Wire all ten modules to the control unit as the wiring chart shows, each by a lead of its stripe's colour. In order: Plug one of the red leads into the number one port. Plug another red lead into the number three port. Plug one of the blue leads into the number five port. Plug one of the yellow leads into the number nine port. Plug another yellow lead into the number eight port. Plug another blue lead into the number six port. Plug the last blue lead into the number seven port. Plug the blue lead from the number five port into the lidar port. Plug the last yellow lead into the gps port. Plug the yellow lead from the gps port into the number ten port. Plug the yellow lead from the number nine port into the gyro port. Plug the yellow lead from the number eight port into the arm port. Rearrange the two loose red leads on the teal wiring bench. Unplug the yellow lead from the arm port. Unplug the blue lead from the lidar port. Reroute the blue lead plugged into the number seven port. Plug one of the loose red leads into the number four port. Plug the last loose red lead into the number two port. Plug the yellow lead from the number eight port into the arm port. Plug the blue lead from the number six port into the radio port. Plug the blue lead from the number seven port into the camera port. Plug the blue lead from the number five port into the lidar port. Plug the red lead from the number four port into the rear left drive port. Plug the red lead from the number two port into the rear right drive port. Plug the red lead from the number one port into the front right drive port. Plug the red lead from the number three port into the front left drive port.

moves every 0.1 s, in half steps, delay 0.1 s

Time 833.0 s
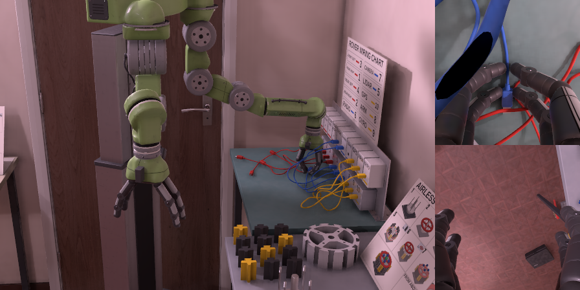C522 R459658532496600500597504475126t518426647i518574647m482574647r482426647e452623605 L589734757496600495404498529004t519510646i518490647m482486648r482514648e520651748

L494492496498496502500m500508497r500491497
L490490494496492502500r500490496
L484490492496490502500m500509496r500490496
L480490492496488502500m500510496r500489496
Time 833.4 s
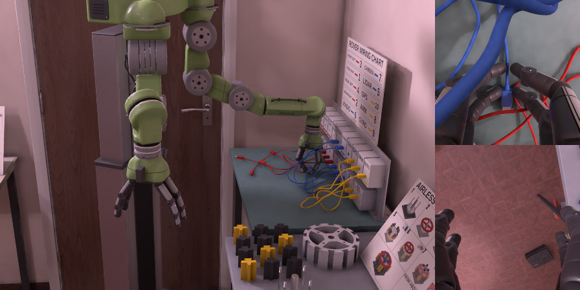C522 R460658532496600500597504475126t518426647i518574647m482574647r482426647e452623605 L587732756495600493403497524004t519510646i518490647m482486648r482513648e519651748

L478492494494486502500m500511495
L480496498494486502500m500512495r500489495
L488498500r500488495
L496498502498498500500m500513495
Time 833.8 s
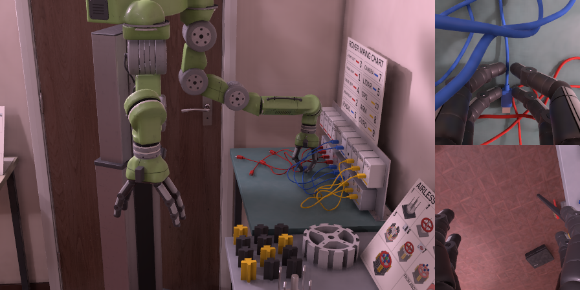C522 R459658532496600500597504475126t518426647i518574647m482574647r482426647e452623605 L583731754495599489401497516004t519510646i518490647m482486648r482513648e515651748

Lm500514495r500487495
Lr500487494
Lm500515494r500486494
L494500500500498500500m500516494
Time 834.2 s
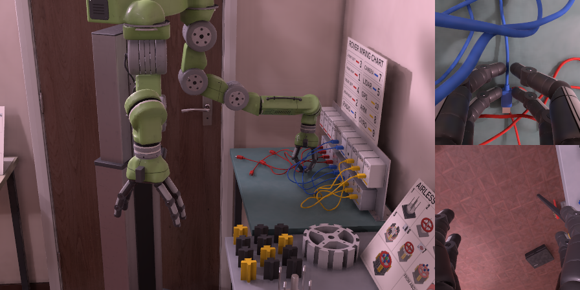C522 R460658532496600500597504475126t518426647i518574647m482574647r482426647e452623605 L583731754495599489401497516004t519510646i518490647m482486648r482513647e515651748

L490500500502494502500
L484498498504490504500m500517493r500485493
L478498496504486506500m500518493
L468498493504482506500r500484493
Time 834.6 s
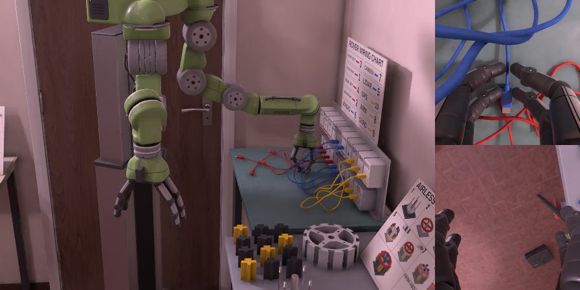C522 R459658532496600500597504475126t518426647i518574647m482574647r482426647e452623605 L580731753493599491401494509004t519510646i518490647m482486648r482513647e513650747

L460498491506476510500m500519492
L456496487508472512500m500519492r500483493
L452498485510470514500m500520491r500482492
L450500483510468516500
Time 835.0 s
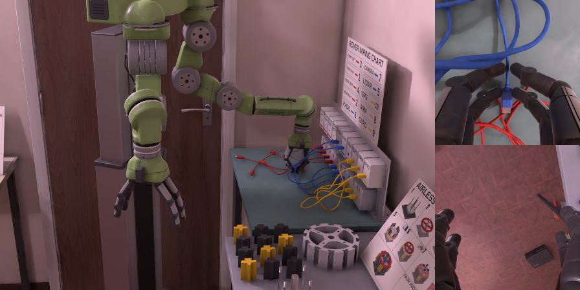C522 R459658532496600500597504475126t518426647i518574647m482574647r482426647e452623605 L570730750487599495401487489004t519510646i518490647m482487648r482513647e507649745

L452500483510468516500m500521491
L454500481512468516500r500481492
L454502481512468518500m500522490
L456502481510468518500r500480491
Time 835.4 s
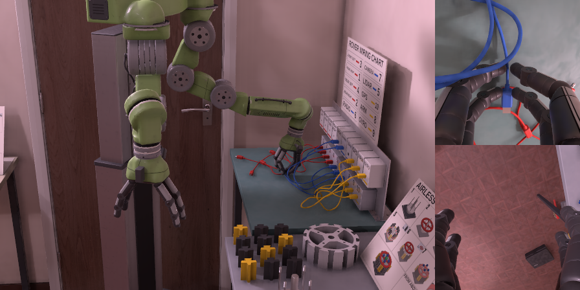C522 R459658532496600500597504475126t518426647i518574647m482574647r482426647e452623605 L560729745478598499408479468004t519510646i518490647m482487647r482513647e504648743

L456502477508468518500m500522490
L457502469510466514500m500523489r500479490
L459502461514466512500e488496490
L461502449516468510500m500524489r500478490e486500488
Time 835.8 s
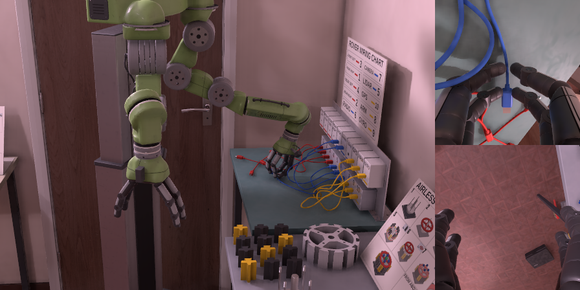C522 R459658532496600500597504475126t518426647i518574647m482574647r482426647e452623605 L550729737467594501423473442004t519510646i518490647m482487647r482513647e502645741

L465502441516470506500e488504486
L471500435516472504500m500525488r500477490e492500486
L477500432512474504500r500477489
L485500430508480500500r500476489
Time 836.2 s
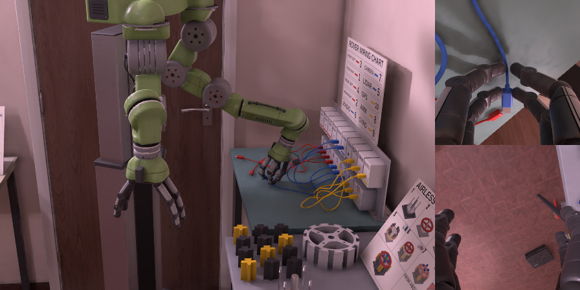C522 R459658532496600500597504475126t518426647i518574647m482574647r482426647e452623605 L543729722463593505438479424004t519510646i518490647m482487647r482513647e500645738

L491500430506484498500m500526487
L497498430504488496500r500475488
L501496432500492494500
L503496436498496492500m500527486r500474488
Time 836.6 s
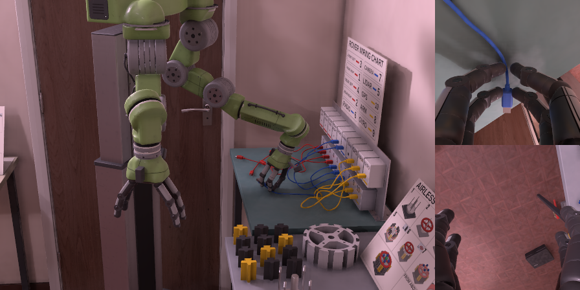C522 R459658532496600500597504475126t518426647i518574647m482574647r482426647e452623605 L543729706465594505444484419004t519510646i518490647m482487647r482513647e501644734

L505496444498500492500
L507494452498502492500r500473487
L507496458496504492500m500528486
L507496466496506492500m500528485
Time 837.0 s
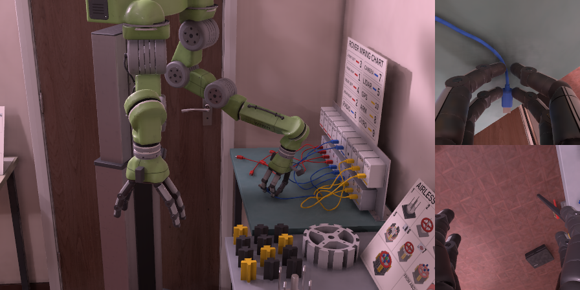C522 R459658532496600500597504475126t518426647i518574647m482574647r482426647e452623605 L545729695471596505442487419004t519510646i518490647m482487647r482513647e503644731

L506496474496506494500r500472486
L506496480498504494500m500529485
L504496486498502496500r500471486
L502498492498502498500m500529484r500471485
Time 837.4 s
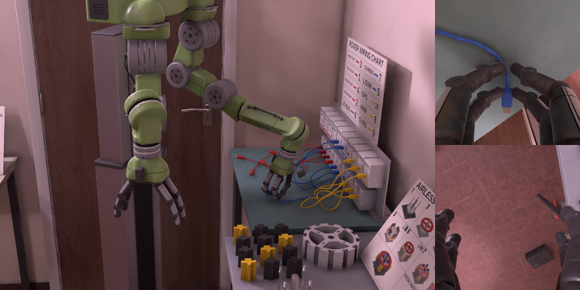C522 R459658532496600500597504475126t518426647i518574647m482574647r482426647e452623605 L546729690475597504439488421004t519510646i518490647m482487647r482513647e503644729

L500498496498502498500m500530484r500470485
hold
Lm500531483r500470484
L498500502r500469484
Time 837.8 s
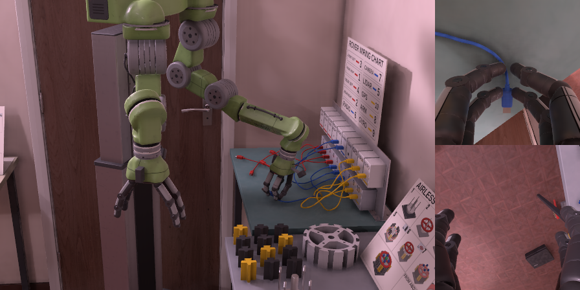C522 R459658532496600500597504475126t518426647i518574647m482574647r482426647e452623605 L546729689476597504439488422004t519510646i518490647m482487647r482513647e503644729

hold
Lr500469483
L500498502500502500500m500532482r500468483
L500496504500504500500
L502496506498508500500
L504496506498512498500m500533481r500467482
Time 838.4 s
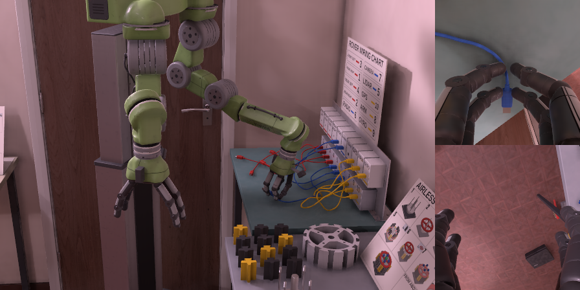C522 R459658532496600500597504475126t518426647i518574647m482574647r482426647e452623605 L547728689476597504436487424004t519510646i518490647m482487647r482513647e503644729

L506492508496514498500
L506490508496518498500
L506488510496524498500m500534480r500466481
L508486510494528496500
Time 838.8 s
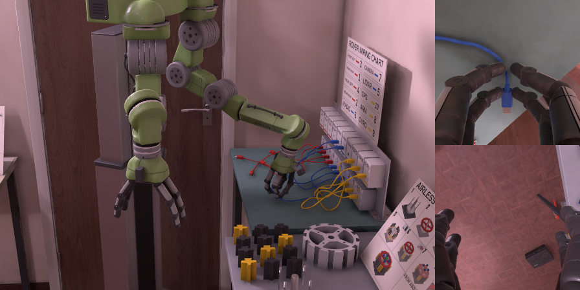C522 R459658532496600500597504475126t518426647i518574647m482574647r482426647e452623605 L548727691478597505426487434004t519510646i518490647m482487647r482513647e502644730

L512484512494530496500
L512484512494534498500m500535479r500465480
L514484514492536498500
L514484514492538498500
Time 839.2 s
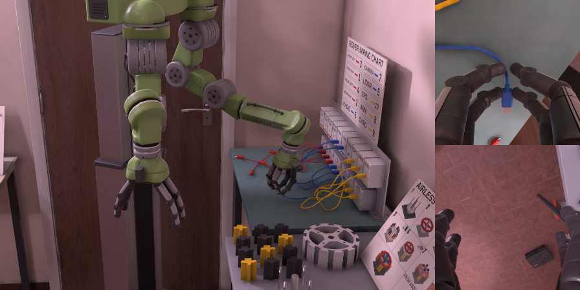C522 R459658532496600500597504475126t518426647i518574647m482574647r482426647e452623605 L551723694481598505412485454004t519510646i518490647m482487647r482513647e502644731

L514484514492538498500m500536478r500465479
L514482514494538498500
L516480514494536498500r500464479
L520478514496536498500
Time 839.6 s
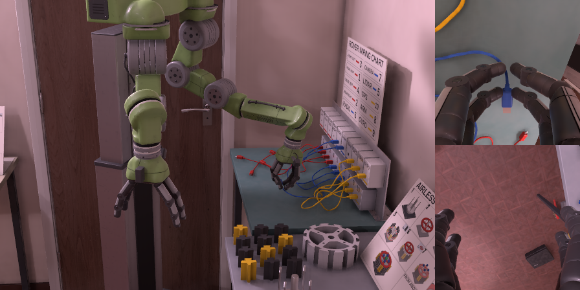C522 R459658532496600500597504475126t518426647i518574647m482574647r482426647e452623605 L555720698484599505403485481004t519510646i518490647m482487647r482513647e502644731

L520478516496538496500
L520476518496538496500
L522474518496538496500
L522474520498536496500
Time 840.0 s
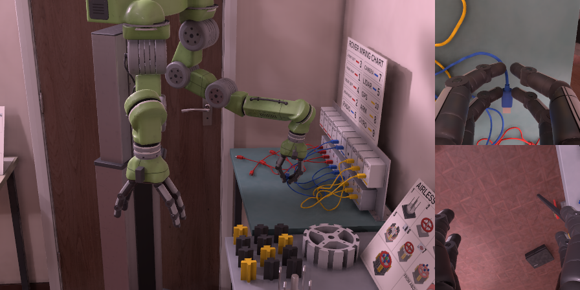C522 R459658532496600500597504475126t518426647i518574647m482574647r482426647e452623605 L560715702488599506401487509004t519510646i518490647m482487647r482513647e503643732

L522476520496536494500r500464478
L522476518496538494500
L520476518496538496500m500536477
L522474518496538496500
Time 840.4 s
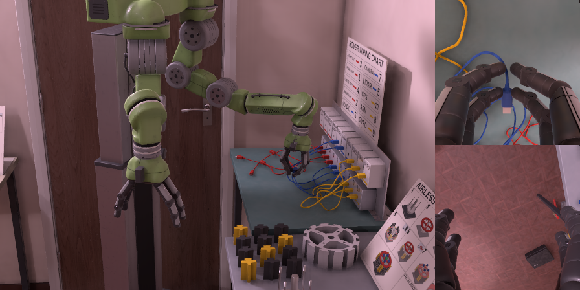C522 R459658532496600500597504475126t518426647i518574647m482574647r482426647e452623605 L566711706492600506406491533004t519510646i518490647m482487647r482513647e504643732

L522474518494536496500
L522476518494536498500
L524478516496538498500
L526480518498538498500
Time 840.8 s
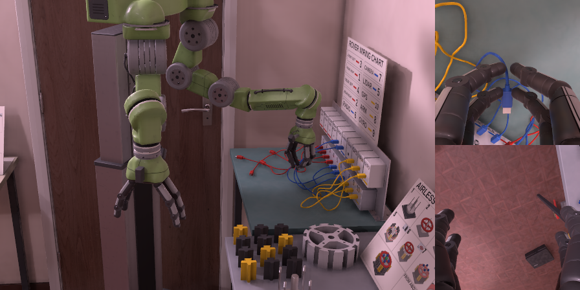C522 R459658532496600500597504475126t518426647i518574647m482574647r482426647e452623605 L573706711496600503421495561004t519510646i518490647m482487647r482513647e506643733

L526482516498538498500r500464477
L526484516498538498500
L526484518498538498500
L528484517500538498500
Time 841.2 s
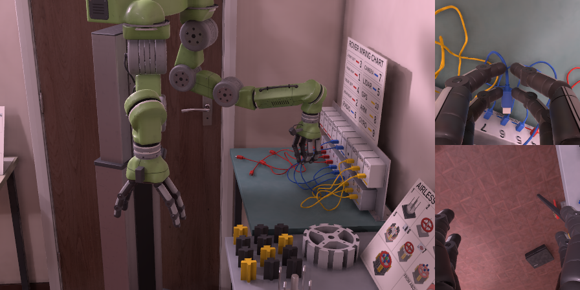C522 R459658532496600500597504475126t518426647i518574647m482574647r482426647e452623605 L579702713498600502438497578004t519510646i518490647m482487647r482513647e509643733

L528486515500538498500
L528486513500536498500
L532486515498538498500
L536486515498536498500
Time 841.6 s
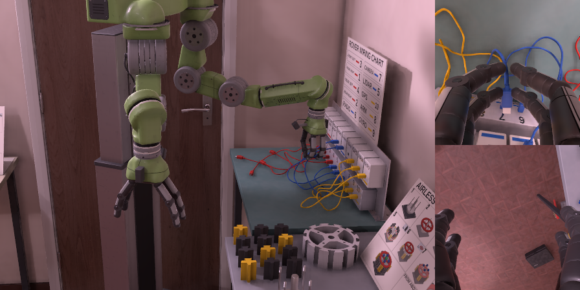C522 R459658532496600500597504475126t518426647i518574647m482574647r482426647e452623605 L588699717499600502466498594004t519510646i518490647m482487647r482513647e516642733

L540490515500528498500
L542494511500520498500
L536498509500512500500
L528500505
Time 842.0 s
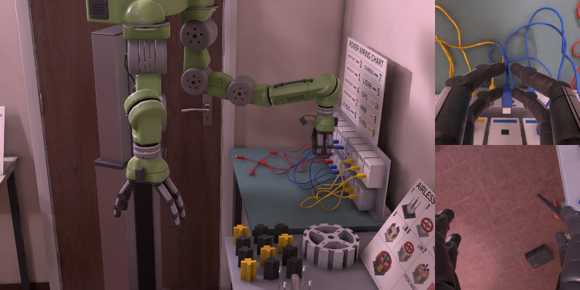C522 R459658532496600500597504475126t518426647i518574647m482574647r482426647e452623605 L597698718500600502481498598004t519510646i518490647m482487647r482513647e522641732

L520500504500500498500
L514500504
L510500504
L508500504
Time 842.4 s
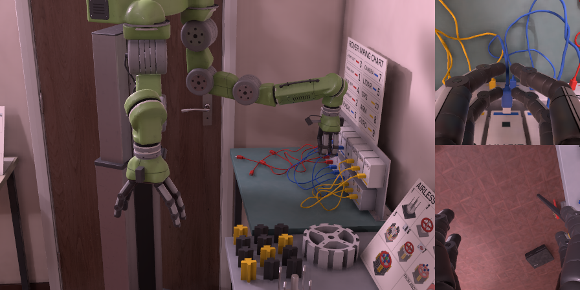C522 R459658532496600500597504475126t518426647i518574647m482574647r482426647e452623605 L602699719500600502481498598004t519510646i518490647m482487647r482513647e527640731

L506500504
L504500502
hold
hold
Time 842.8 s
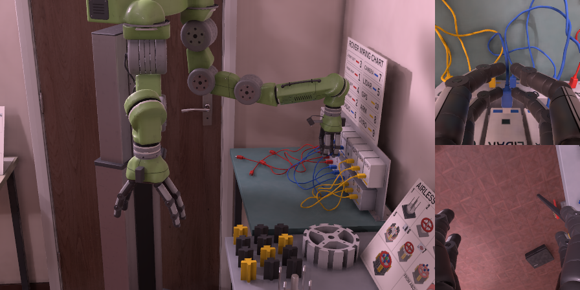C522 R459658532496600500597504475126t518426647i518574647m482574647r482426647e452623605 L603699719500600502481498598004t519510646i518490647m482487647r482513647e528640731

hold
L506498504498500502500
L512496504498500504500
L518496504500500504500
L516500504
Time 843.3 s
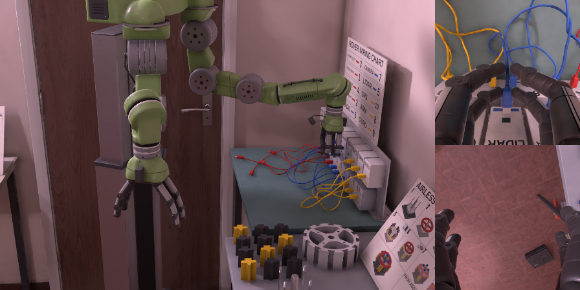C522 R459658532496600500597504475126t518426647i518574647m482574647r482426647e452623605 L604698719498600501481498598004t519510646i518490647m482487647r482513647e531638731

L510498504
hold
Le506514498
hold
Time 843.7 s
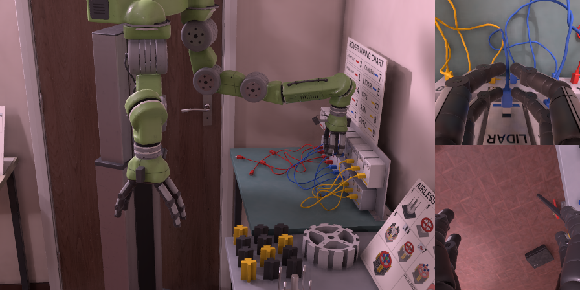C522 R460658532496600500597504475126t518426647i518574647m482574647r482426647e452623605 L607698719498600502481498598004t519510646i518490647m482487647r482513647e533638731

hold
hold
L502500502498500502500
L504500502
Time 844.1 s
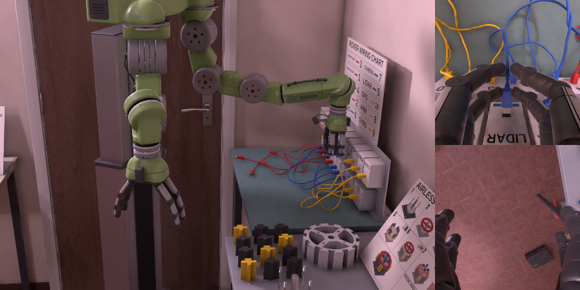C522 R459658532496600500597504475126t518426647i518574647m482574647r482426647e452623605 L606698719498600502481498598004t519510646i518490647m482487647r482513647e533638731

L506500502
L506500504
L504498504
L504498504
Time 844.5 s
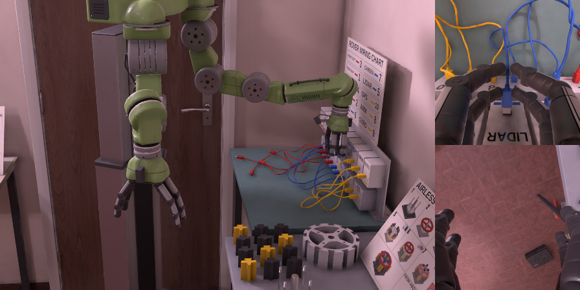C522 R459658532496600500597504475126t518426647i518574647m482574647r482426647e452623605 L608699719497600501481498598004t519510646i518490647m482487647r482513647e535637731

L502500502
hold
hold
hold
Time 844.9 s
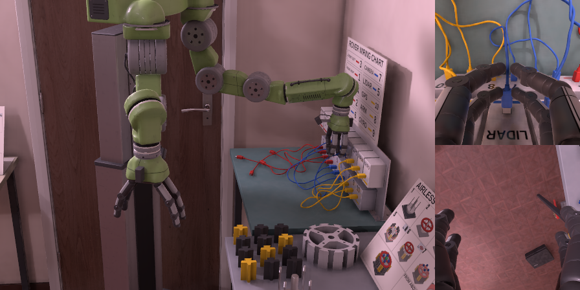C522 R459658532496600500597504475126t518426647i518574647m482574647r482426647e452623605 L609699719497600501481498598004t519510646i518490647m482487647r482513647e535637731

L502498502t500496500i500505500m500512495r500488495
L504498502500500498500m500504498r500495498
L506498504t500496500i500505500m500502499r500497499
L506498504t500498499i500504498m500506498r500494498
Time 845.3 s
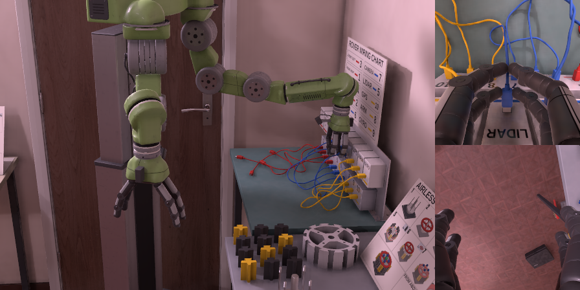C522 R459658532496600500597504475126t518426647i518574647m482574647r482426647e452623605 L609699719498600501481498598000t519507647i518493647m482486647r482514647e536637731

L506496504500500498500t500489494i500517490m500521491r500480491
L504498504t500479487i500531479m500535480r500466480
L504498502t500473481i500539470m500542470r500458470
L506498502t500473482i500538471m500541471r500459471
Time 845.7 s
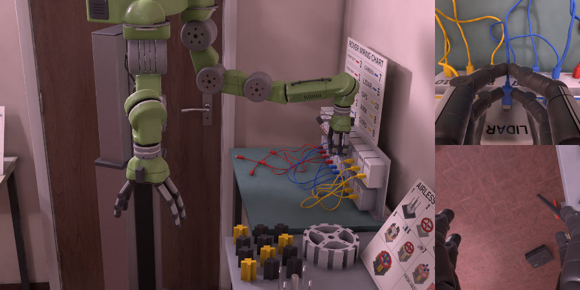C522 R459658532496600500597504475126t518426647i518574647m482574647r482426647e452623605 L610698719498600501481498598000t519505645i518496645m482490646r482511646e536637731

L506498504t500474483m500540472r500460472
L506496504
L508496504
L510498504500498498500
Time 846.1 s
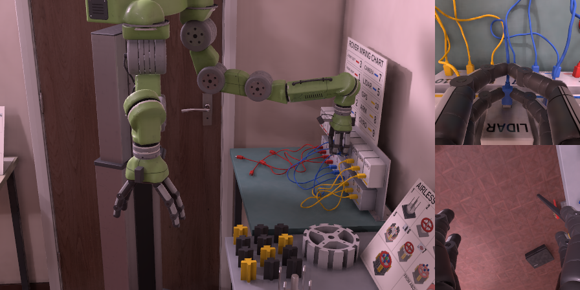C522 R459659532496600500597504475126t518426647i518574647m482574647r482426647e452623605 L611698719498600501481498598000t519505645i518496645m482490646r482511646e537636731

L512498504
L512496504500500498500
hold
hold
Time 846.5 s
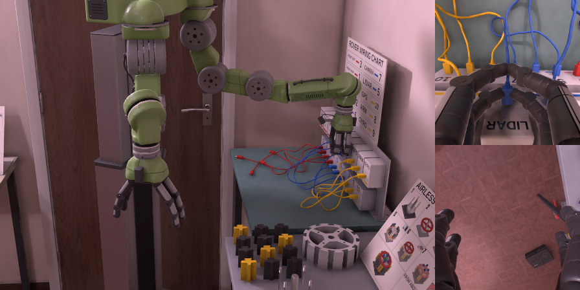C522 R459658532496600500597504475126t518426647i518574647m482574647r482426647e452623605 L612698720498600502481498598000t519505645i518496645m482490646r482511646e538636730

hold
hold
L506496504
L510496504
hold
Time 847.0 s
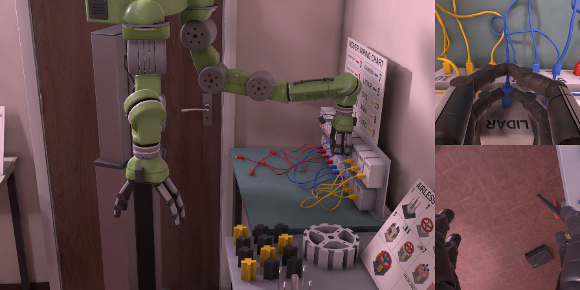C522 R459658532496600500597504475126t518426647i518574647m482574647r482426647e452623605 L612698720498600502481498598000t519505645i518496645m482490646r482511646e539636730

hold
hold
hold
L508496504
L506496504
